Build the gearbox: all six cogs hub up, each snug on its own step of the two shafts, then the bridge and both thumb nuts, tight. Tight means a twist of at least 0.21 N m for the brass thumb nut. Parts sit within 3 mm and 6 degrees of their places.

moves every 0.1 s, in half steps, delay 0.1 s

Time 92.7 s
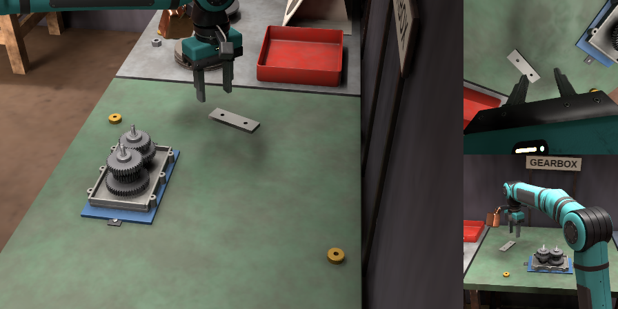C538 R490659501500600500417500444052

R532534531500450500500
R532534531500452500500
R530532528500460500500
R526528523500468500500
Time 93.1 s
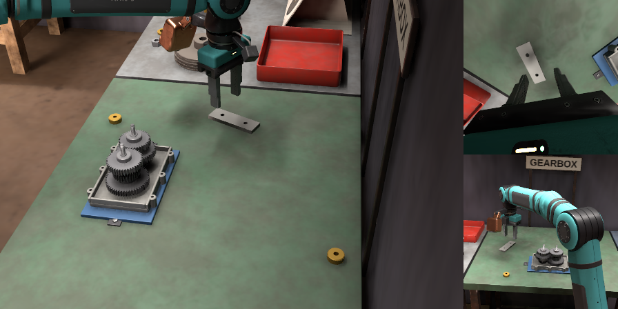C538 R495665506500600500435500424052

R520520518
R514512512
R507508507
hold
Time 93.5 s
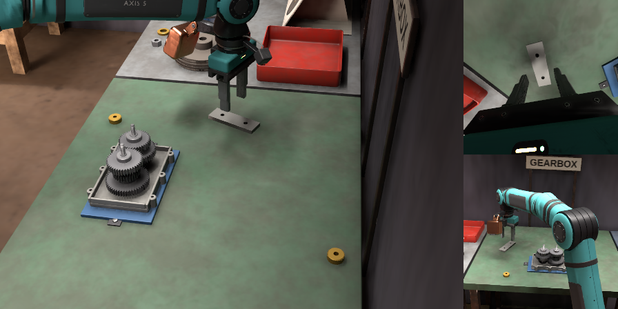C538 R499668509500600500444500417052

hold
hold
hold
R497504500500498500496
R497514500
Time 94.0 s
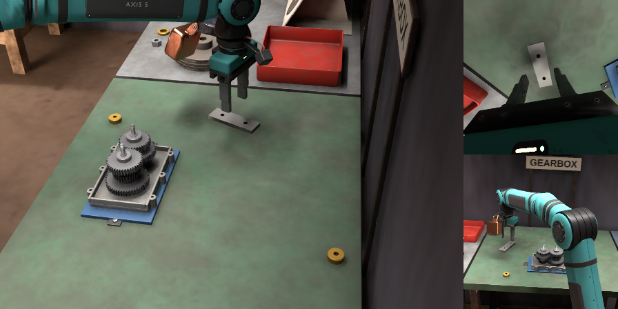C538 R499669509500600500444500417051

R497528500
R498538501
R498542501
R497544502
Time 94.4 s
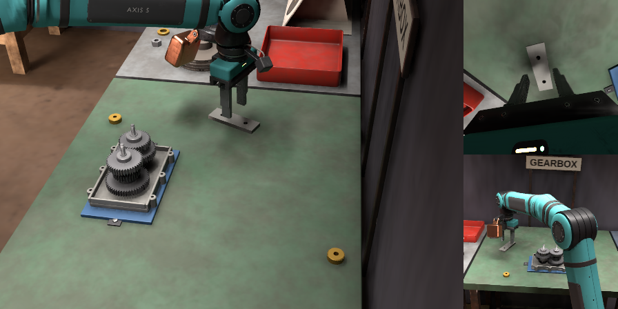C538 R499674509500600500445500417048

R496538501
R496530501
hold
hold
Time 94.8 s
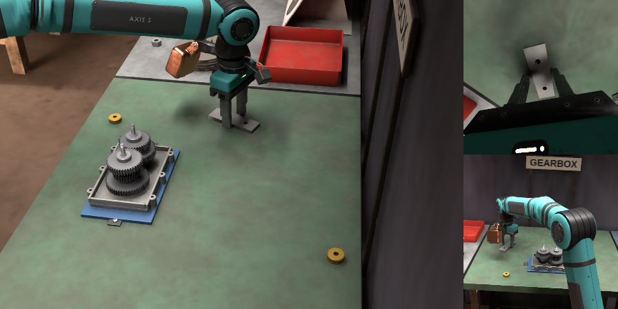C538 R499680509500600500445500417048

hold
R499500498500500500460
R499500498500500500460
R499500498500500500460
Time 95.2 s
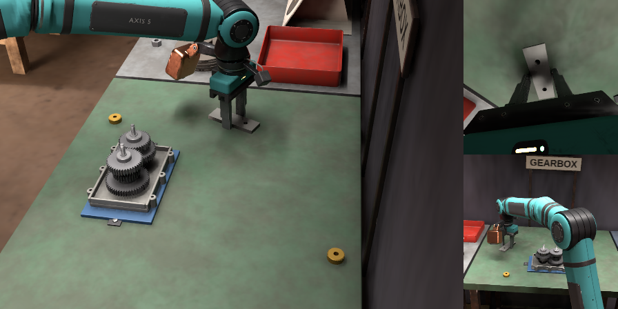C538 R499681509500600500445500417035

R499500498500500500490
R497500500500500500490
R497500500500500500490
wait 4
R499488498
R499476498
R499456498
R497438500500504500500
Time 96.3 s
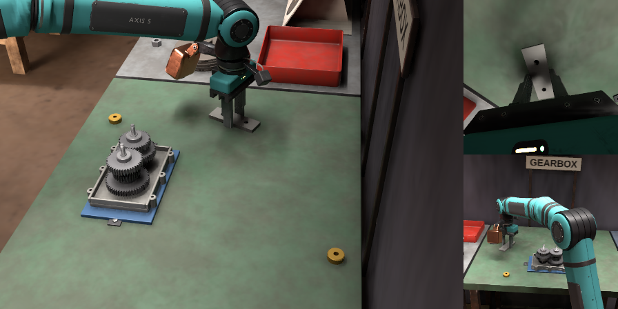C538 R499680509500600500445500417035

R492422496500516500500
R487410489500528500500
R471412474500540500500
R458422459500546500500
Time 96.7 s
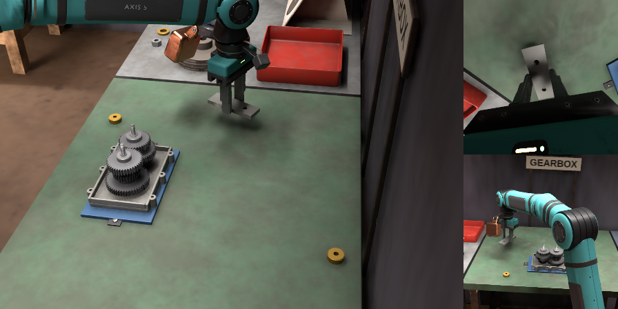C538 R498669508500600500439500421035

R444434446500550500500
R437440440500550500500
R434444439500550500500
R433448437500550500500
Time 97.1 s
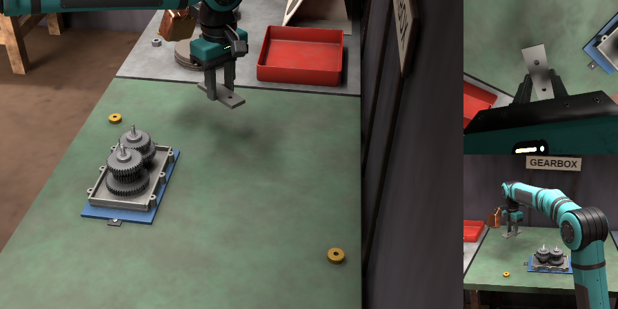C538 R491658501500600500420500439035

R432450436500550500500
R431456434500550500500
R429468433500550500500
R427480429500550500500
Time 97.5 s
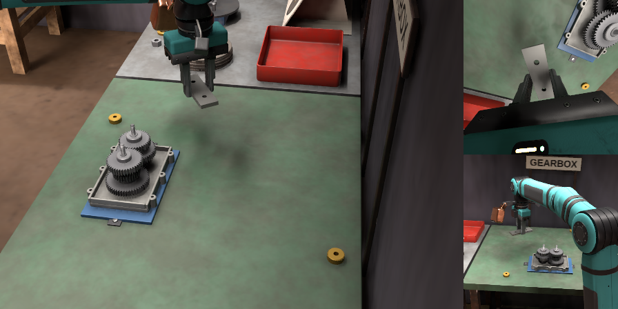C538 R480650491500600500407500464035

R427490427498550501500
R427494427498548501500
R427496427498550501500
R426498428500548500500
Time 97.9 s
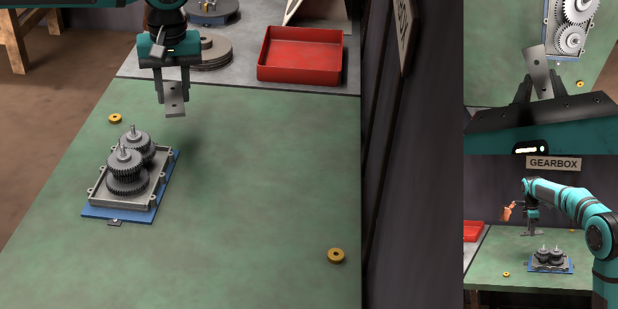C538 R469648479500600500400500492035

R423496427499540498500
R426498428499528498500
R434504436499516498500
R447512450500508500500
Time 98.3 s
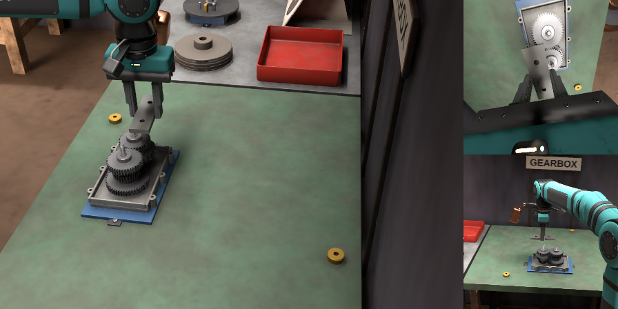C538 R457648467500600500401500515035

R465520468
R481524484
R493518493
R496510498
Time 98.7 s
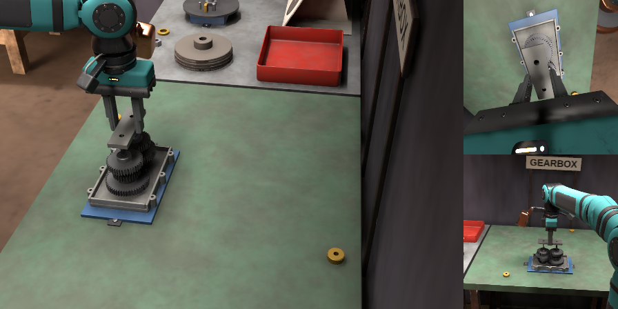C538 R450651461500600500402500519035

hold
hold
hold
R498498501
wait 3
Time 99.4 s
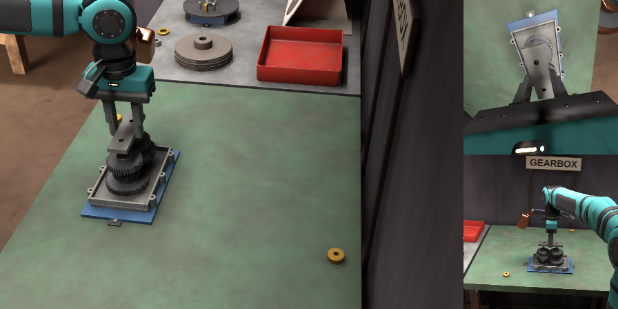C538 R450653461500600500402500519035

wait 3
R496498501
R496500501
hold
R497502500
R497502500
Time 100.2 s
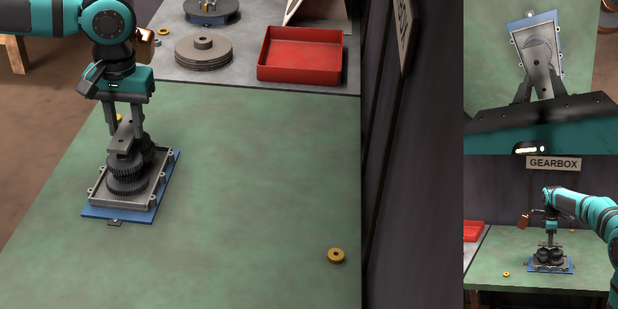C538 R450653461500600500402500519035

R497504500
hold
R497502500
R497502500
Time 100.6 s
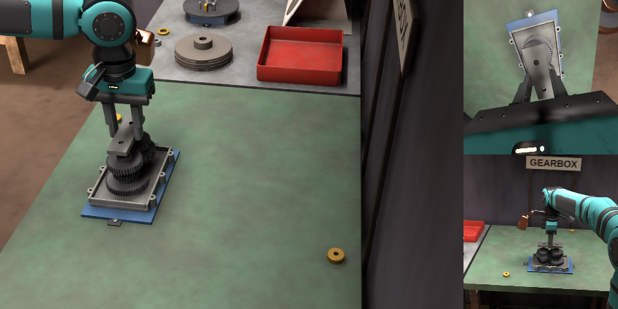C538 R450654461500600500402500519035

hold
hold
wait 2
R498500501
R498504501
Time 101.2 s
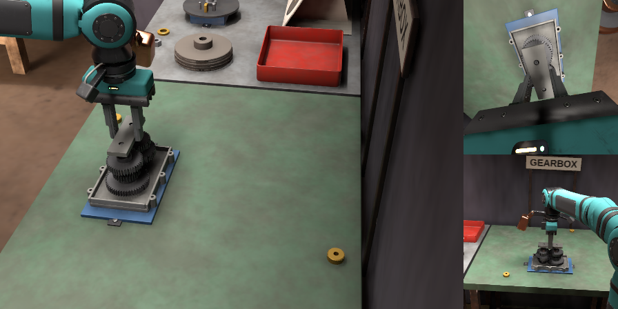C538 R450654461500600500402500519035

R498508501
R498510501
R497510500
R497510500
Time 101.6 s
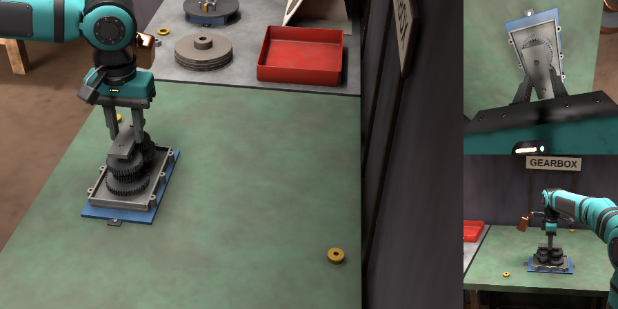C538 R450656461500600500402500519035

R497510500
R497508500
R498508501
hold
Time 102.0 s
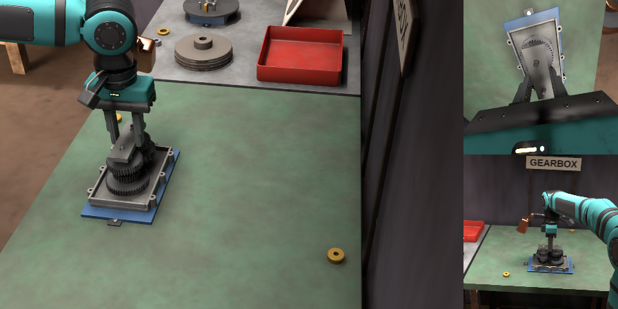C538 R450658461500600500402500519035

R497504500
R497506500
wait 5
R497502500
R499500498500500500514
R499498498500500500513
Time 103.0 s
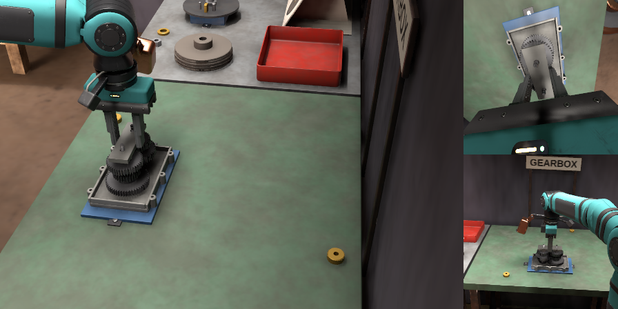C538 R450658461500600500402500519035

hold
hold
hold
hold
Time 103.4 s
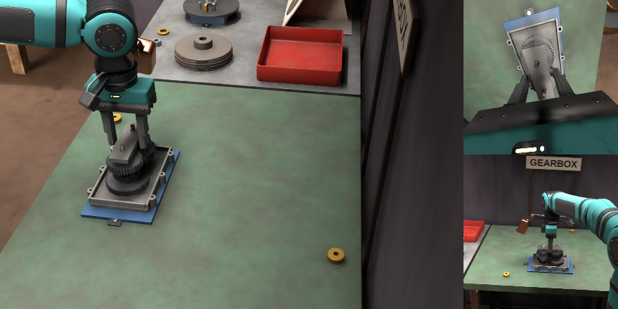C538 R450658461500600500402500519048

R497486500
R497472500
R496454501
R495442506500498500500
R488444531500486500500
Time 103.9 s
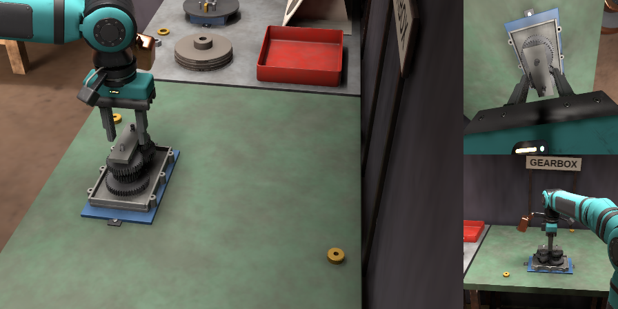C538 R450655461500600500402500519048

R480454558500474500500
R472472584500462500500
R466488596500456500500
R465498602500452500500
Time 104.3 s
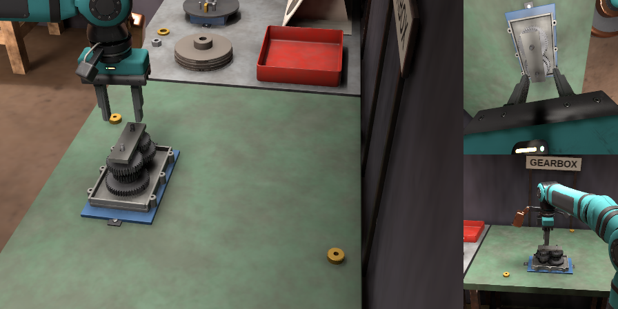C538 R448647468500600500400500507048

R465504602500452500500
R466516601501450502500
R468530597501452502500
R469546591501452502500
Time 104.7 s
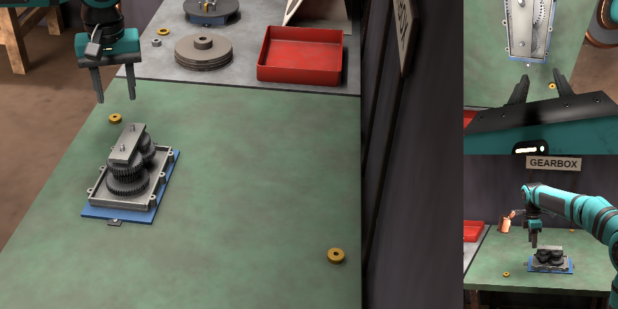C538 R442648484500600499402500481048

R473558586500452500500
R472562581502450499500
R474564580503452500500
R475558572503456500500
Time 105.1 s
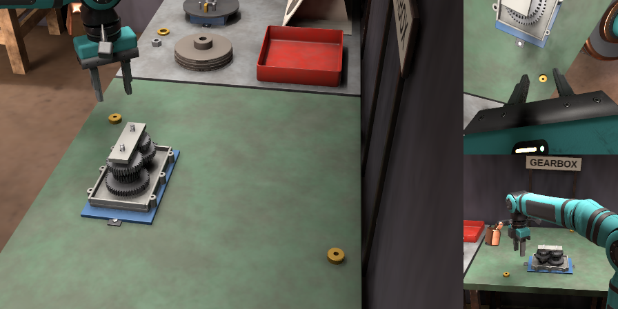C538 R438657499500600499411500455048

R478550562501464502500
R481538548500474500500
R486528535
R491516521
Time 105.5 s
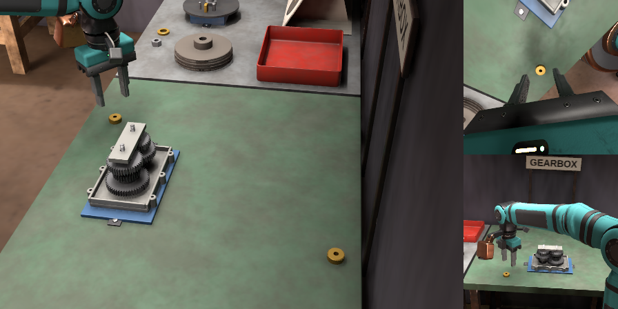C538 R435666509500600499423500436048

hold
R497500502501498502500
R497498500
hold
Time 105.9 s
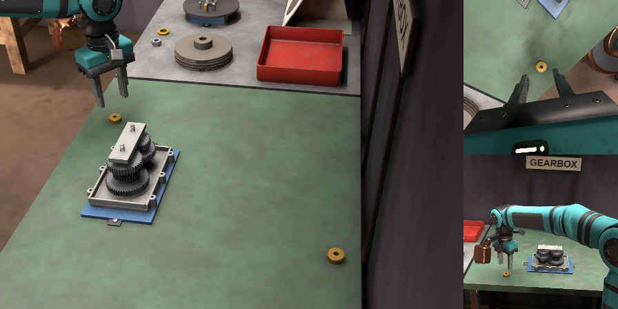C538 R434668512500600499425500434048

hold
R499506498502500499494
R499516498
R498530497
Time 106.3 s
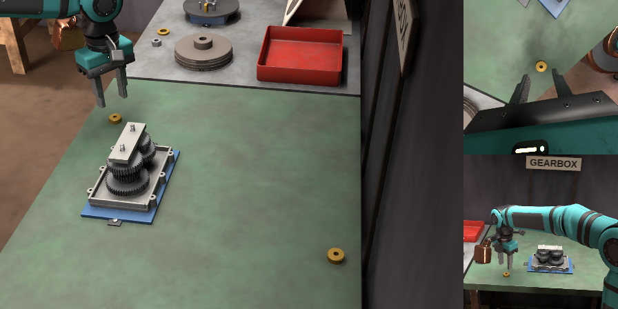C538 R434668512500600500425500434042

R498540497
R498546497
R498548497
R496542498
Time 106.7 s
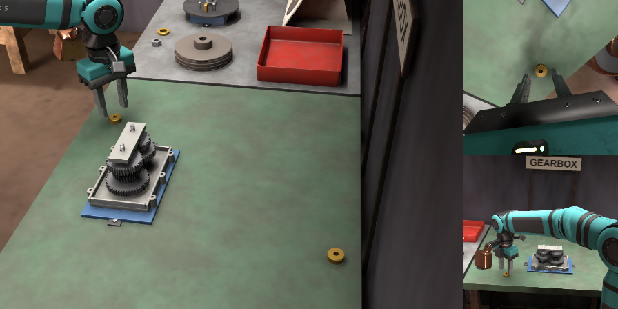C538 R433675512500600500425500434042

R496532498
R496520498
hold
hold
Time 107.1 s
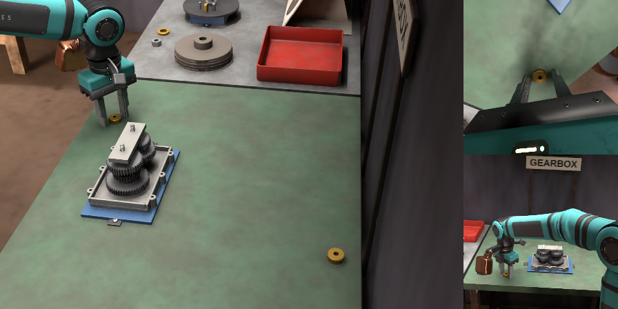C538 R433681512500600500425500434042

hold
R499498498500500500460
R499498498500500500460
R499498498500500500460
hold
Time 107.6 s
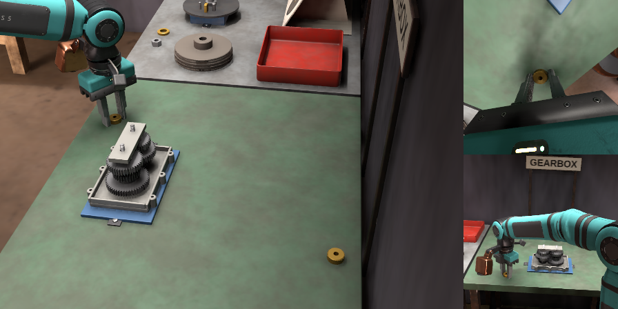C538 R433681512500600500425500434027

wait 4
R499486498
R499472498
R497452500500498500500
R499434498500492500500
